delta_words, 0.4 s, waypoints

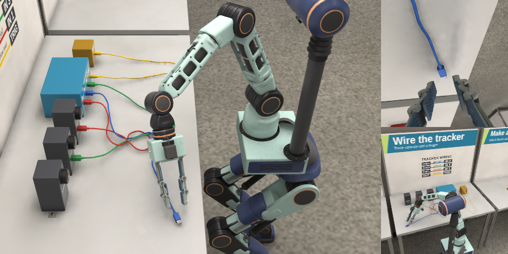R -20 1061 927, 18 84 -51, 94 0 33, 36. Base. Camera 1988, 1 65 76, 100 -2 0

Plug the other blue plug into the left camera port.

R right 1 down 40 near 7 ccw 1 B500500500
